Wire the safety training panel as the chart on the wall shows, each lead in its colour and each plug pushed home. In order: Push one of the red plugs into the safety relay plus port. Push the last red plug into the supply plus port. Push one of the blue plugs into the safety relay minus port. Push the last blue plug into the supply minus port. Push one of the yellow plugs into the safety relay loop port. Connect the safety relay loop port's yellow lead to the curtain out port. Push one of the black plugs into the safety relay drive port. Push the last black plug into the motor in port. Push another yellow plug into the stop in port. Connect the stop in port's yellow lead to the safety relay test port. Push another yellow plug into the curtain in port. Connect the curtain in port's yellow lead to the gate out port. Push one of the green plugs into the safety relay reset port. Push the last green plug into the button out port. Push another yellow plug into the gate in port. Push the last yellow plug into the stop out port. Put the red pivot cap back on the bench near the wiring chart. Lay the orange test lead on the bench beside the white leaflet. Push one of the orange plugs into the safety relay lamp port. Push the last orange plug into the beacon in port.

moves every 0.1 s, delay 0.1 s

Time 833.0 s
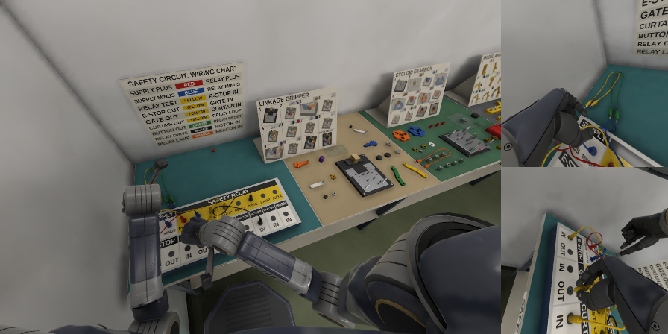C552 R459656296500598521402496518003t515536624i525553625m506554625r490543556l478542551e551635255 L418640322507597525596500473012t515472624i515434626m507457574r490460566l479461560e448635237 E489552

R502503496
R500503500
R499503503
R499503503
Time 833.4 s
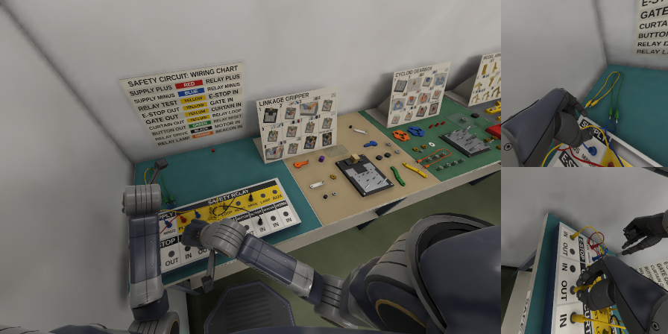C552 R459658295500598521402496518003t515536624i525553625m506554625r490543556l478542551e551635254 L418640322507597525596500473012t515472624i515434626m507457574r490460566l479461560e448635237 E489552

R500503501
hold
R502503499
R502504498
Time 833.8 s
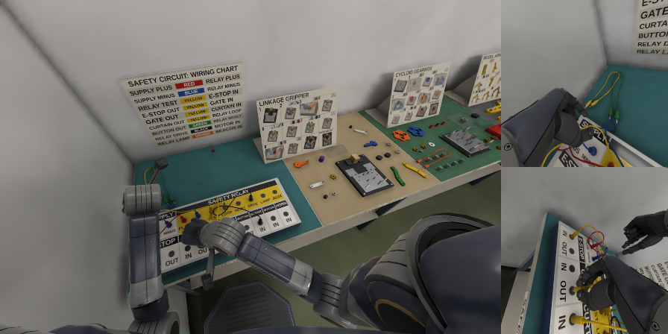C552 R458658296500598521402496518003t515536624i525553625m506554625r490543556l478542551e551635254 L418640322507597525596500473012t515472624i515434626m507457574r490460566l479461560e448635237 E489552

hold
hold
hold
hold
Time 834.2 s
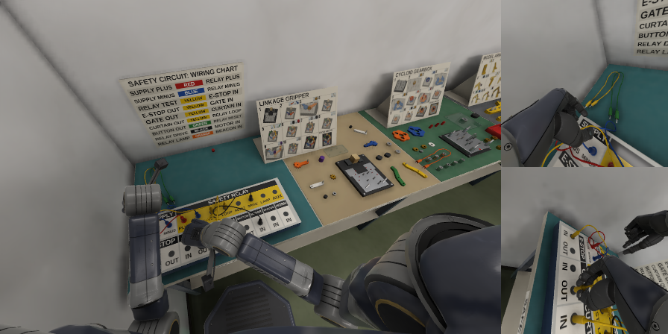C552 R459659296500598521402496518003t515536624i525553625m506554625r490543556l478542551e552635254 L418640322507597525596500473012t515472624i515434626m507457574r490460566l479461560e448635237 E489552

hold
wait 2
R502504499 L500500499500507502500
R502506499t502515495i497492497m499492496 L500500500499515504500
R502508499 L501499500499517505500
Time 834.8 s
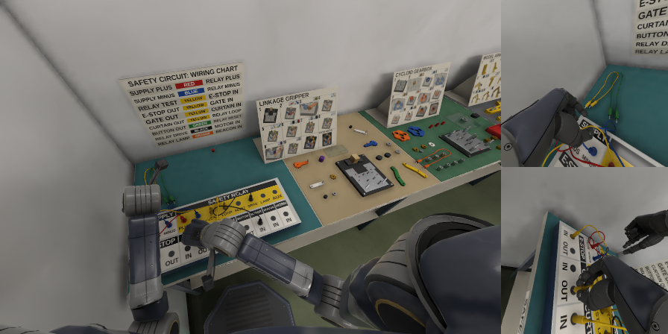C552 R459659296500598521402496518003t515536624i525553625m506554625r490543556l478542551e552635254 L418640322507597524595501469012t515472624i515434626m507457574r490460566l479461560e448635236 E489552

R502510499t502514496m500493497 L501499501499517505500
R502509499t502513496 L500500502499518505500
Rt501510497i499494498m500495498 L500500503499518505500
R502504498t500504499i500498499m499498499 L501500503499517505500
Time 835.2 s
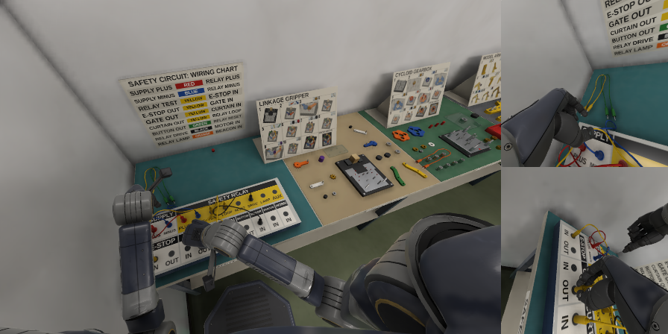C552 R459660296499598522402495518003t515536624i524554625m506554625r490543556l478542551e552635253 L418640323505598521583507444012t515472624i515434626m507457574r490460566l479461560e448635232 E489552

R501500499t500499500i500501500m499501500 L501500503499517505500
R501494500t500498500i500503500m500502500 L501500504499517505500
R502489500t501502500i499499500m501499500r501497510l501497509 L501500504500517505500
R501491500t501508498i498495498m501496498r501497509l501497508 L501500505500518505500
